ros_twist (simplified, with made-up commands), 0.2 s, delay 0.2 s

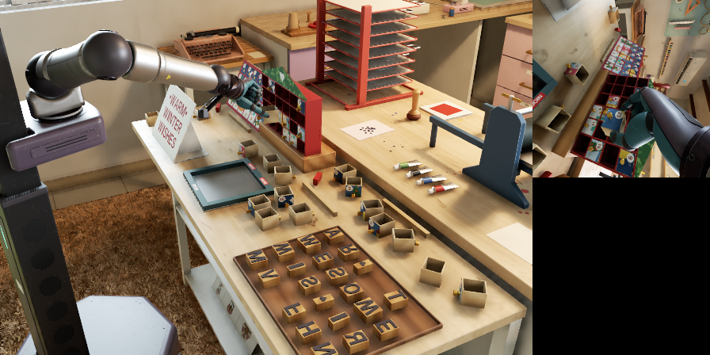R 564 -237 182, 66 -36 -66, 47 88 -1, 25, tips 15 19 124, 15 72 126, 7 45 63, -10 43 56, -22 42 51. Base. Camera -401 -1379 788, 57 67 -49, 75 -66 -3

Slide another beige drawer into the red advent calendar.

twist: {linear: {x: 0.020, y: -0.104, z: -0.014}, angular: {x: -0.02, y: -0.03, z: 0.25}}
gripper: {position: 0.010}
thumb: {thumb_x: 0.000, thumb_y: 0.000, thumb_z: 0.000}
index: {index_x: 0.000, index_y: 0.000, index_z: 0.000}
middle: {middle_x: 0.000, middle_y: 0.000, middle_z: 0.000}
ring: {ring_x: 0.000, ring_y: 0.000, ring_z: 0.000}
little: {little_x: 0.000, little_y: 0.000, little_z: 0.000}
cmd_vel: {linear: {x: 0.000, y: 0.000}, angular: {z: 0.00}}
